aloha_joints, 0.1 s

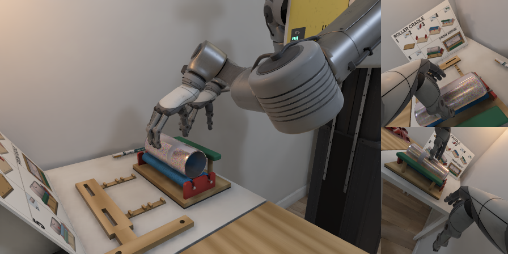R joints -24 14 -15 143 12 -74 -3, 369 -240 81, 9 3 -100, 94 34 10, 104, tips 9 -10 133, 25 112 135, 7 113 135, -11 113 131. L joints 53 23 -80 117 22 -106 122, 522 -26 132, 0 -14 -99, -92 -40 6, 86, tips 10 0 133, 25 -102 135, 7 -102 135, -11 -103 131. Torso joints 822. Base. Camera 635 615 351, -25 -93 -28, -97 26 1
[0.928, 0.409, -1.395, 2.044, 0.388, -1.846, 2.129, 0.83, 0.010, 0.000, 0.133, 0.025, -0.102, 0.135, 0.007, -0.102, 0.135, -0.011, -0.103, 0.131, -0.415, 0.249, -0.257, 2.495, 0.205, -1.290, -0.057, 1.00, 0.009, -0.010, 0.133, 0.025, 0.112, 0.135, 0.007, 0.113, 0.135, -0.011, 0.113, 0.131, 0.822, 0.000, 0.000, 0.000]

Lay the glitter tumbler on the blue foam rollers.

[0.929, 0.382, -1.432, 2.011, 0.368, -1.862, 2.124, 0.82, 0.010, 0.000, 0.133, 0.025, -0.102, 0.135, 0.007, -0.102, 0.135, -0.011, -0.103, 0.131, -0.415, 0.249, -0.257, 2.495, 0.205, -1.290, -0.057, 1.00, 0.009, -0.010, 0.133, 0.025, 0.112, 0.135, 0.007, 0.113, 0.135, -0.011, 0.113, 0.131, 0.822, 0.000, 0.000, 0.000]
